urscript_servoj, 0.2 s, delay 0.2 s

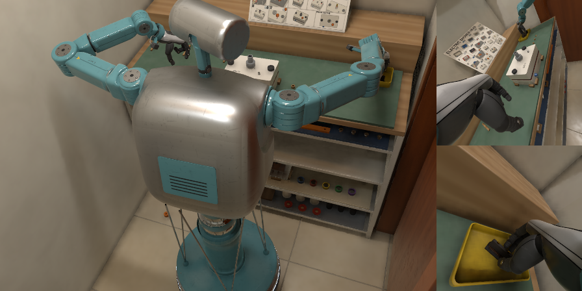R joints 89 44 -94 49 63 -49 52, 684 -474 844, 0 0 -100, 85 -53 0, 25, tips 15 27 124, 21 67 125, 4 67 125. L joints 107 82 -86 132 91 -61 12, 420 260 1003, -1 0 -100, -76 65 0, 28, tips 16 -17 125, 15 -76 126, 6 -43 74. Torso joints 252. Base. Camera -765 -413 1984, 60 29 -74, 32 -94 -10
servoj([1.5601, 0.7660, -1.6429, 0.8620, 1.0956, -0.8611, 0.8993]) # right
rq_move(189) # right
set_thumb([0.015, 0.027, 0.124]) # right
set_index([0.021, 0.067, 0.125]) # right
set_middle([0.004, 0.067, 0.125]) # right
servoj([1.8639, 1.4230, -1.5053, 2.2986, 1.5881, -1.0638, 0.2058]) # left
rq_move(181) # left
set_thumb([0.016, -0.017, 0.125]) # left
set_index([0.015, -0.076, 0.126]) # left
set_middle([0.006, -0.043, 0.074]) # left
set_torso([0.252])
set_base([0.000, 0.000, 0.0000])

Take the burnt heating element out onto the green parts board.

rq_move(225) # right
set_thumb([0.015, 0.034, 0.124]) # right
set_index([0.021, 0.060, 0.125]) # right
set_middle([0.004, 0.059, 0.125]) # right
rq_move(180) # left
set_thumb([0.015, -0.016, 0.125]) # left
set_middle([0.006, -0.044, 0.074]) # left
